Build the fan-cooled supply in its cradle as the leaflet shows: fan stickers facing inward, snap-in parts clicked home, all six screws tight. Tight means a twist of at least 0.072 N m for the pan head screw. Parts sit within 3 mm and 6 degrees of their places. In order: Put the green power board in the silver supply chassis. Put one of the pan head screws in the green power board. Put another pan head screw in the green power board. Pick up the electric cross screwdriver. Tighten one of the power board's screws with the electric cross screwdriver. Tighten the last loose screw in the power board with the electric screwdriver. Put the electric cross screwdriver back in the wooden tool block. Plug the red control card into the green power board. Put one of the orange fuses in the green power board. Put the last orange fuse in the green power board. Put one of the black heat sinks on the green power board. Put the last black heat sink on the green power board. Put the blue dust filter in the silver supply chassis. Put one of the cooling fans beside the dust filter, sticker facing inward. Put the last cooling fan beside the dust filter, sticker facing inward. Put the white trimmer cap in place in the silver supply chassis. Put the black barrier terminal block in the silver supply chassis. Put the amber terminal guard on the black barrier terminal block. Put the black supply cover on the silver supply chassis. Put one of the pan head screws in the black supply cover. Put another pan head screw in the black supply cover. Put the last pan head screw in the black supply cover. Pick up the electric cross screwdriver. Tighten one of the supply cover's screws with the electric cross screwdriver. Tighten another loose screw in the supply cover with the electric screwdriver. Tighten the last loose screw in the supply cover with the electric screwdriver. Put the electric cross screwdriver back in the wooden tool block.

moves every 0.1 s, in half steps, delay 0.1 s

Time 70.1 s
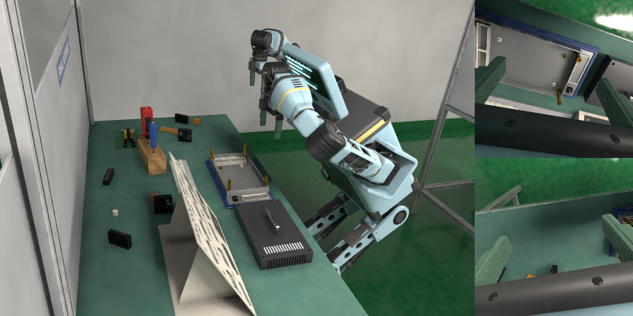C529 R530643678499600500536500407110e573617735 L537651580501600500535500406110e572631521

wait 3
R500502500e499496502 L500502500e501496498
Re499492504 Le501494496
Re500490506 Le499492496
Re500488506 Le499492496
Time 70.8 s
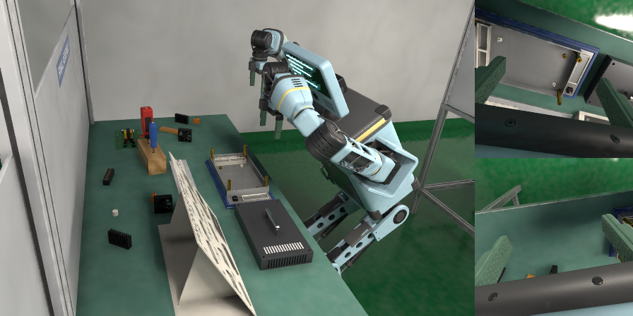C529 R530643678499600500536500407110e573615736 L537651580501600500535500406110e572630520

Re500486506 Le502490494
Re497486508 Le502488494
Re497484508 Le502488494
Re499480508 Le501486492
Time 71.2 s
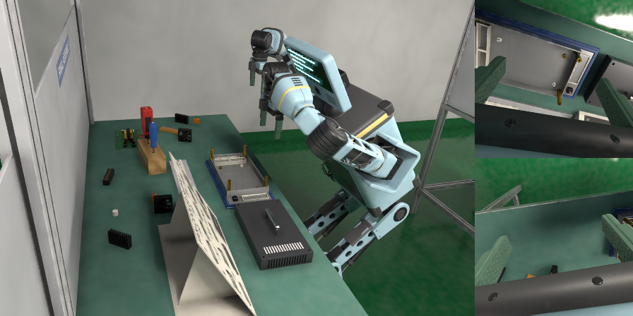C529 R530643678499600500536500407110e573612738 L537651580501600500535500406110e573628519

Re499480510 L498502499e503484492
Re497478509 Le503482492
R500502500e497478509 Le503482492
Re497476509 Le503482492
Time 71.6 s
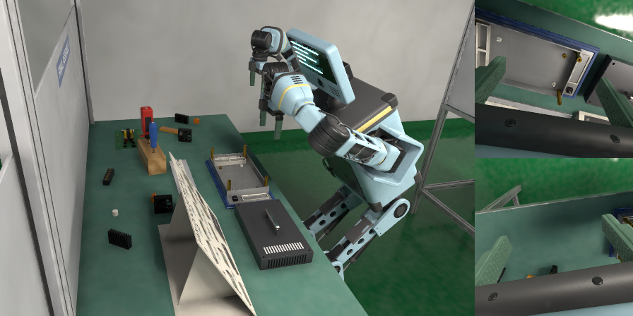C529 R530643678499600500536500407110e572607740 L537651580501600500535500406110e573624518

Re497476509 Le503482492
Re497474509 Le503480492
Re497474509 Le503480492
Re497472508 Le504478495
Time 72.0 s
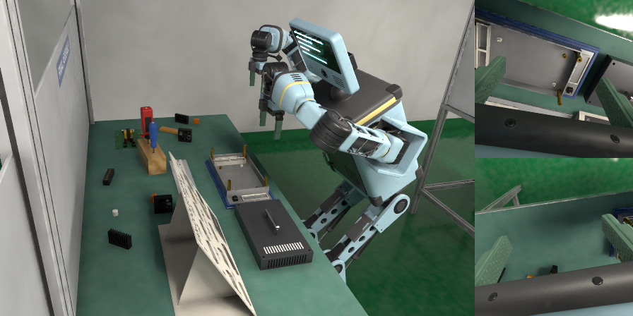C529 R530643678499600500536500407110e572602742 L537651579501600500535500406110e574619516

R501502503e497474508 Le504480495
Re497472508 Le504478495
R500500500e496470507 Le506476496
Re496466505 Le506476496
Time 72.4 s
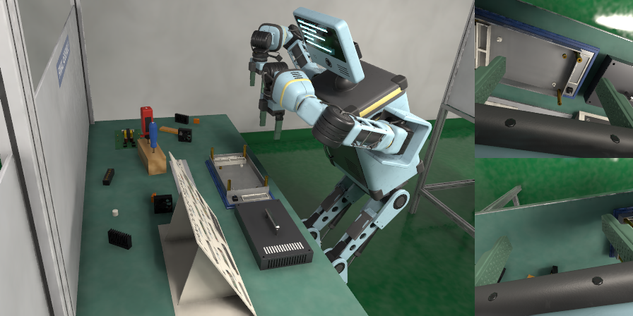C529 R530643678499600500536500407110e571595743 L537651580501600500535500406110e575615515

Re496466505 Le505476498
Re497464503 Le507474498
Re497462503 Le509474499
Re497458501 Le510472501
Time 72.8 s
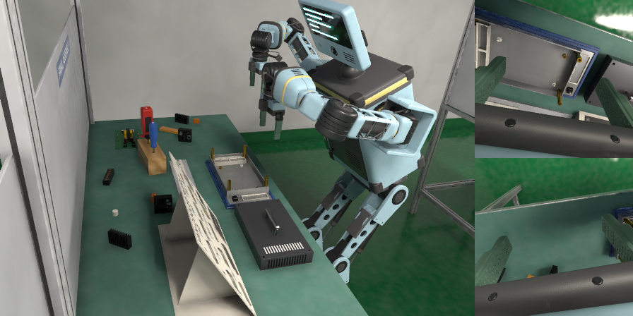C529 R530644678499600500536500407110e570588744 L537651579501600500535500406110e576609515

Re498456499 Le512470502
Re496456499 Le511472504
R500498500500500500500e497454497 Le513470506
Re498452495 Le514470507
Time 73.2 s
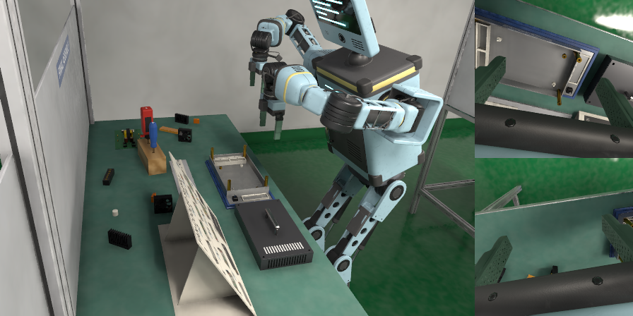C529 R530643678499600500536500407110e570580744 L537651579501600500535500406110e578604515

Re498460495 L499500502e514476509
Re499468496 Le512478508
R502500501e499474496 L500498500e511482506
Re501478496 Le511486506
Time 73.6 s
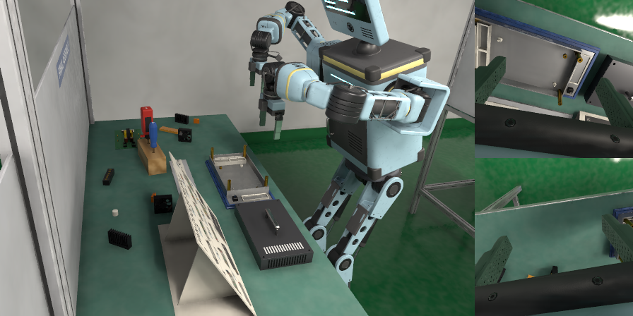C529 R530644678500600500536500407110e569570742 L537652580501600500535500406110e582598517

R500496500e501480496
R500496500e501484496 L500498500
Re503490499
hold
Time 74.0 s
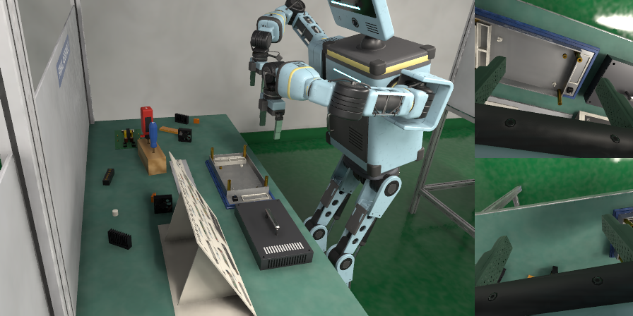C529 R530643678500600500536500407110e569567741 L537651580501600500535500406110e583596518

hold
hold
L500496500 E501506
E504522
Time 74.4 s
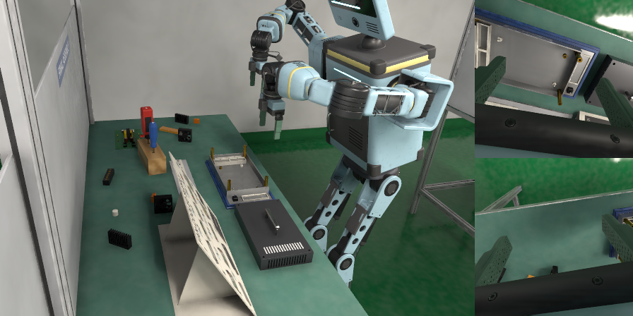C529 R530643678500600500536500407110e569567741 L537651580501600500535500406110e583596518

E507537
E507539
hold
hold
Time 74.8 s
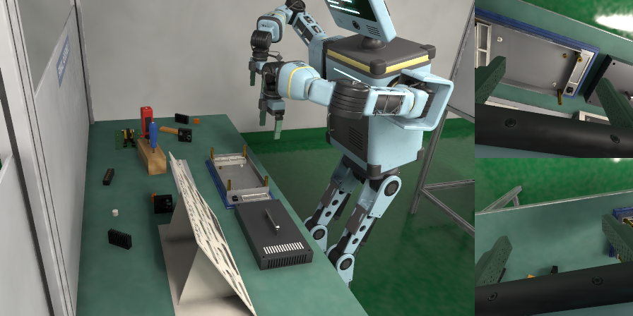C529 R530643678500600500536500407110e569567741 L537651580501600500535500406110e583596518

hold
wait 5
R499498502
R500498506502502501500
R498496512e509494504
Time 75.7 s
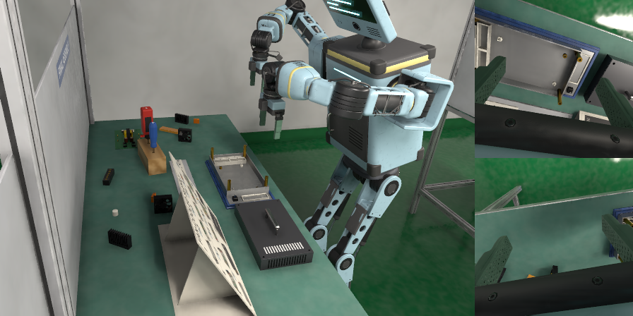C529 R530643679499600500535500407110e569567741 L537651580501600500535500406110e583596518

R497494518503504503500e513492505
R495492524505506504500e517492506
R496492528507506505500e519492505
R496492533507506505500e523492507
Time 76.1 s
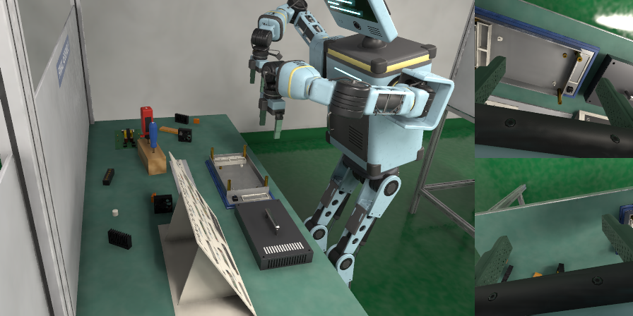C529 R529642682497600503533503406110e572565742 L537651580500600500535500406110e583595518

R496486539507508505500e529490509
R498486546509510505500e533490510
R501488549509510505500e534492511
R502486552509512505500e538492512
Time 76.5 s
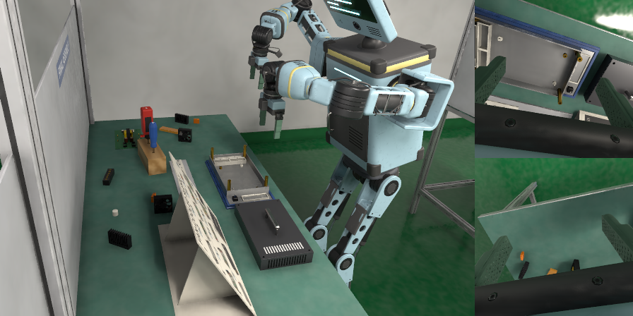C529 R529639692494599509526510404110e579563745 L537651580501600500535500406110e583596518

R502484556509514505500
R505486560509514505500
R509486561509516505500
R515486563509518505500e552500515
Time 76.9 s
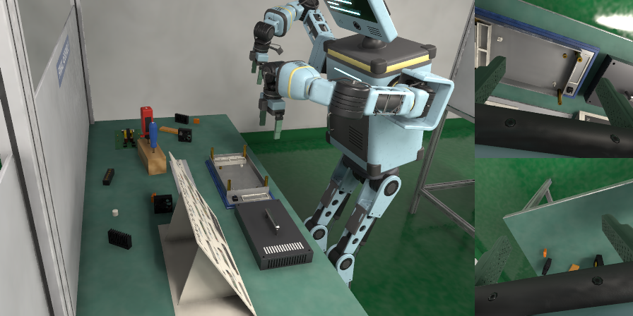C529 R530636704491598515516516403110e589563748 L537651580501600500535500406110e583596518

R519488565507518505500e555508518
R521492563505518504500e555512518
R523494564505518504500e556516517
R526498561503518503500e555520518
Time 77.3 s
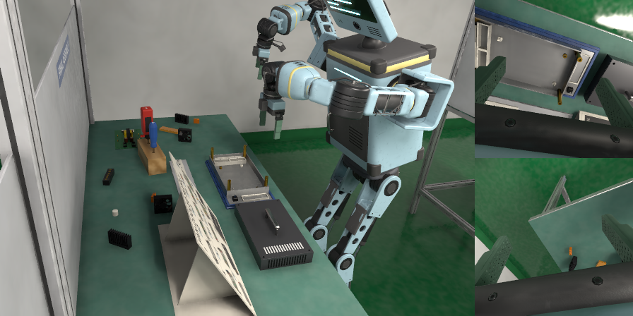C529 R533634716490597520503521402110e598564751 L537651580501600500535500406110e583596518

R530504558501520503500e555526518
R533506555499520502500e555530518
R535514549497518501500e552534515
R534516545496518500500e550538514
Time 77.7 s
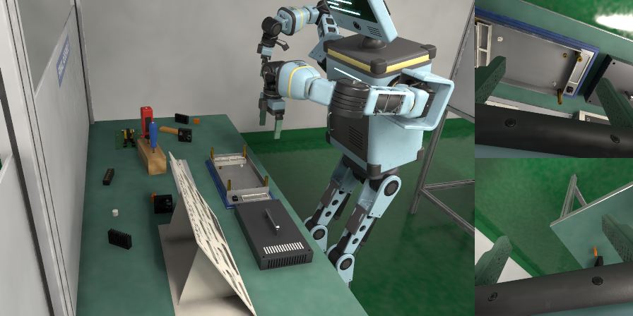C529 R540635730491597522487521403110e613572756 L537651580501600500535500406110e583596518

R535522539494516498500e546542515
R535524532494516498500e542546514
R535528526494514500500e541548511
R531530520492512499500e537548510
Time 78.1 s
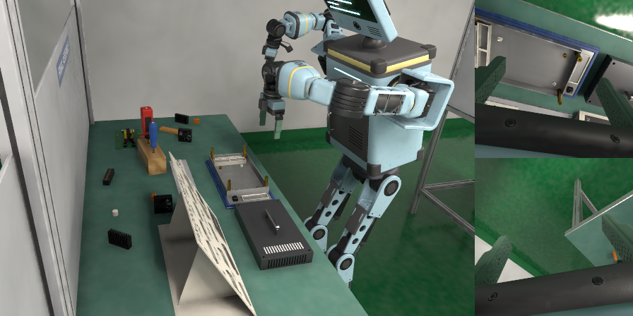C529 R548640738494598518476516404110e623582759 L537651580501600500535500406110e583596518

R529532515491512496500e531550507
R526534512491510497500e528550506
R523532507490508498500e526548505
R521530501492506499500e522546504
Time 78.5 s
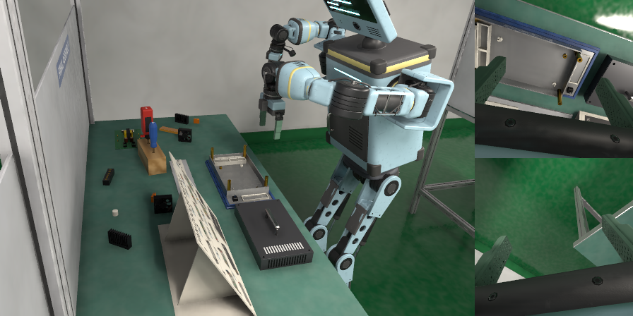C529 R553647741497599512469511406110e628590760 L537651580501600500535500406110e583596518

R520532499493506497500e516544504
R517530496493506497500e513542500
R511524493492504499500e513536500
R508522495493502497500e508532501
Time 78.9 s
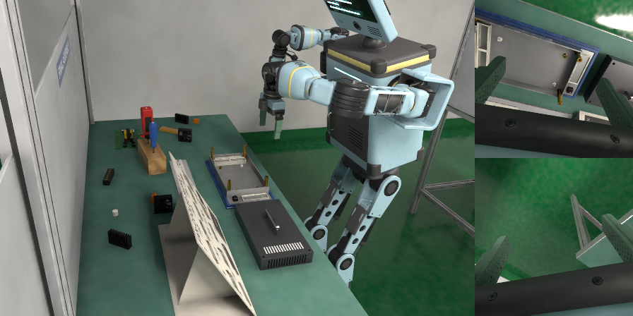C529 R558654741499600505464505407110e633601760 L537651580501600500535500406110e583596518

R508518495494502498500e506528500
R507516494494502498500e504522500
R504512495e504516500
R503508497e500512500
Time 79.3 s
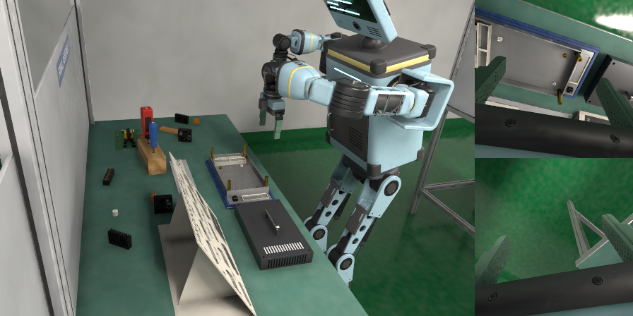C529 R559658740500600501463501407110e634606760 L537651580501600500535500406110e583596518

R501504498498500499500
hold
hold
hold
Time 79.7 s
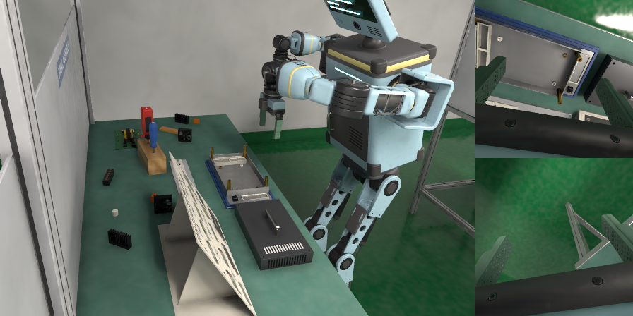C529 R559659739500600500463500407110e634607760 L537651580501600500535500406110e583596518

R475508486499484502460
R448516472499466502460
R426524459500454500460
R411528454500446500463e385506517
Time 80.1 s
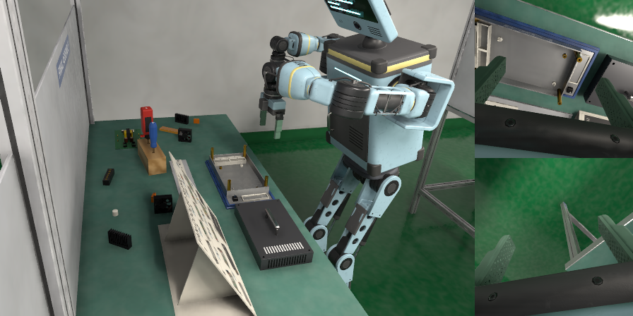C529 R552661735500600500479500402088e622607763 L537651580501600500535500406110e583596518

R404530449500440500500e377510510
R404530449499438502500e379504498
R406530448499438502500e385502489
R406530450499440502500e384506478
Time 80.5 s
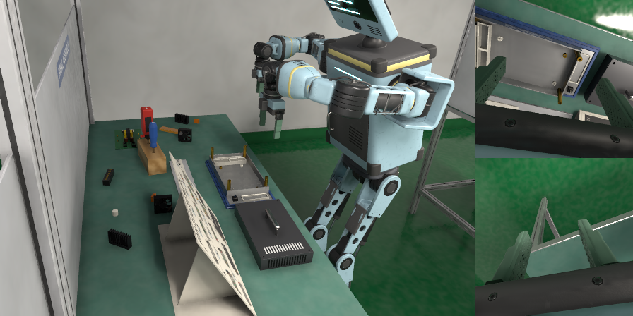C529 R532668724501600500523499403058e595608763 L537651580501600500535500406110e583596518

R403526451499442502500
R406532450499440502500
R404528449499440502500
R406530450501440503500
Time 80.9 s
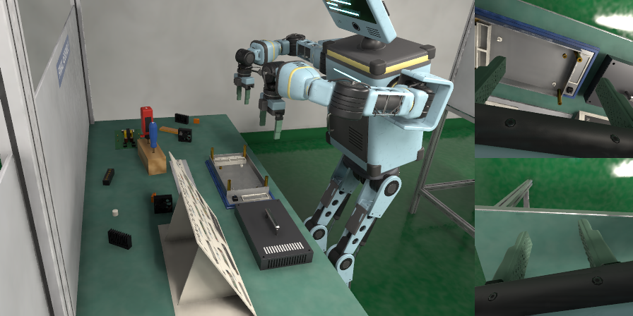C529 R511674713501600499564499423058e572610756 L537651580500600500535500406110e583596518

R406530450499440502500e408506444
R404530449499440502500
R401528450499440504500
R407532452501440503500
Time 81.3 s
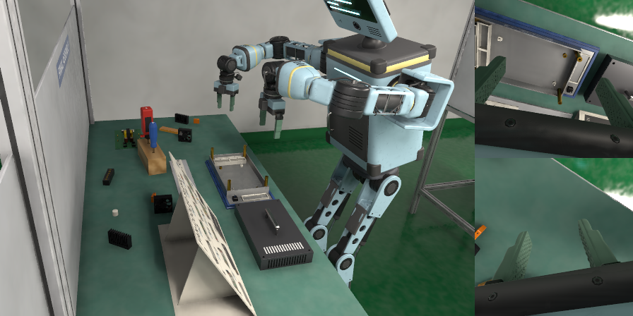C529 R490680702501600499591499459058e552612742 L537651580501600500535500406110e583596518

R403528451501440503500
R407528452499442502500
R421526460499450502500
R442518472501464503500e461510432
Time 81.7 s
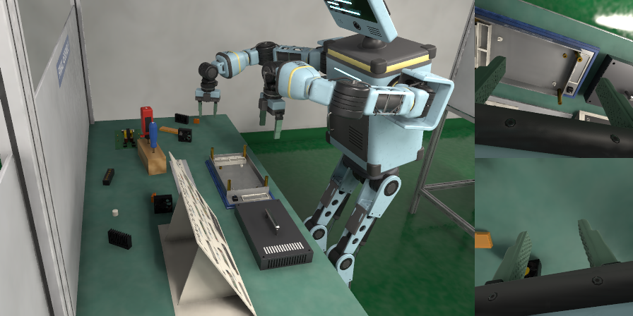C529 R473686693501600499600499497058e540616728 L537651580501600500535500406110e583596518

R469508486501480503500e480500463
hold
R499502502
hold
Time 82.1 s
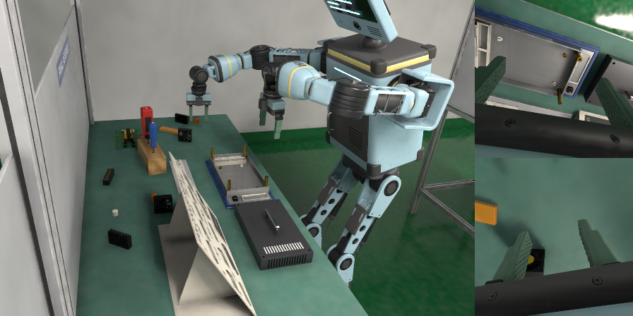C529 R465688688500600500599500515058e534617718 L537651580501600500535500406110e583596518

hold
B506497502
B516493505
B528488508
